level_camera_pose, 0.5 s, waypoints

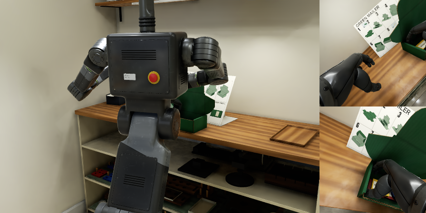R 50 487 1699, -12 98 17, 73 -3 68, 57, tips 15 11 125, 23 83 126, 6 83 126, -10 40 66, -21 40 59. L -138 381 1829, 13 99 0, -79 10 -60, 62, tips 15 -8 125, 24 -86 126, 6 -86 125, -10 -41 66, -21 -39 60. Base. Camera 1367, -1 25 97, 100 3 0
R512622675488598517573497568057t500500500i500500500m500500500r500500500l500500500 L466595707513599500421510440062t500500500i500500500m500500500r500500500l500500500 B500500500

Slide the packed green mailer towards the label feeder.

Rl500500499 Li500501500l500500498 B501506500
